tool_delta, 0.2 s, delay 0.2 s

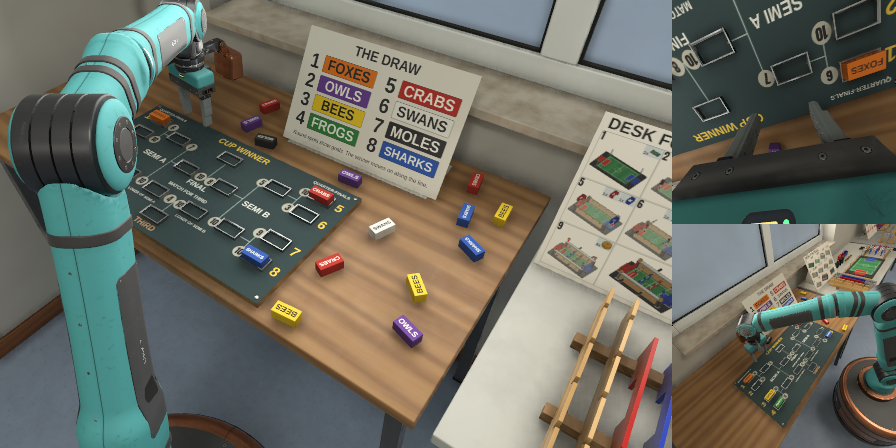R -328 680 1035, -5 100 -5, -74 0 67, 68. Camera 1556, 0 71 70, 100 0 0

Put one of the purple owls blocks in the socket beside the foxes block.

R396457502501493505500
